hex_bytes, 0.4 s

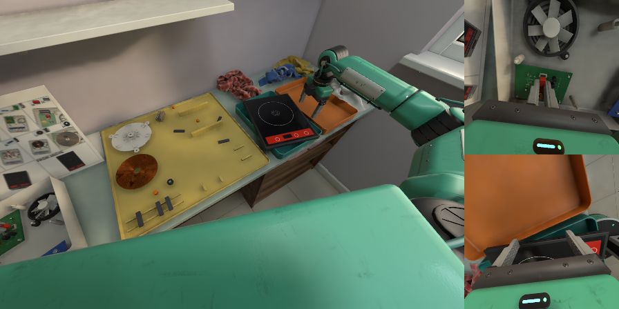R 349 474 576, 0 100 0, 26 0 -96, 100. L -707 512 72, -1 100 0, 69 1 -73, 11. Base. Camera 1359, 0 83 55, 100 0 0

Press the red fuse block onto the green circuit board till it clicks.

80080080080080080017480E809812800800800FFF800800800
